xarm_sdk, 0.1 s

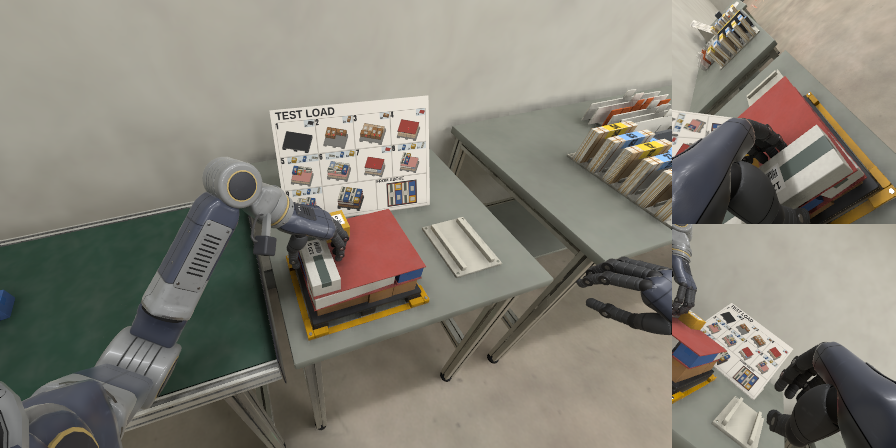R 424 -360 205, 56 44 -70, 55 43 71, 21, tips 15 28 124, 21 65 126, 4 64 125, -13 65 122, -27 67 110. L 482 93 145, 1 0 -100, -39 92 0, 68, tips 15 -5 125, 21 -89 126, 4 -88 125, -12 -89 121, -27 -90 109. Base. Camera 112 9 643, 68 9 -73, 12 -99 0
right.set_servo_cartesian([424.2, -360.0, 205.0, 134.7, -0.1, 128.2])
right.set_gripper_position(188)
right.move_thumb(15.3, 28.5, 124.3)
right.move_index(20.8, 65.2, 125.7)
right.move_middle(4.2, 64.3, 124.8)
right.move_ring(-12.9, 65.2, 121.7)
right.move_little(-27.3, 67.2, 109.6)
left.set_servo_cartesian([481.9, 92.8, 145.5, -180.0, 0.4, -156.8])
left.set_gripper_position(605)
left.move_thumb(14.9, -5.1, 124.6)
left.move_index(21.0, -88.6, 125.7)
left.move_middle(3.9, -88.2, 125.2)
left.move_ring(-12.0, -88.8, 121.2)
left.move_little(-27.2, -90.2, 108.9)
base.move(0.0, 0.0, 0.0)

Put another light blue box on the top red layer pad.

right.set_servo_cartesian([424.2, -359.8, 205.0, 134.7, -0.2, 128.2])
right.move_thumb(15.2, 28.6, 124.3)
right.move_index(20.7, 65.2, 125.7)
right.move_middle(4.2, 64.1, 124.8)
right.move_ring(-12.9, 65.3, 122.1)
right.move_little(-27.2, 67.3, 109.7)
left.set_servo_cartesian([481.9, 92.9, 147.7, -179.9, 0.4, -156.8])
left.set_gripper_position(619)
left.move_thumb(14.9, -3.1, 124.6)
left.move_index(21.0, -90.7, 125.7)
left.move_middle(3.9, -90.3, 125.2)
left.move_ring(-12.0, -90.9, 121.2)
left.move_little(-27.5, -92.7, 108.2)
base.move(-0.1, 0.0, 0.0)
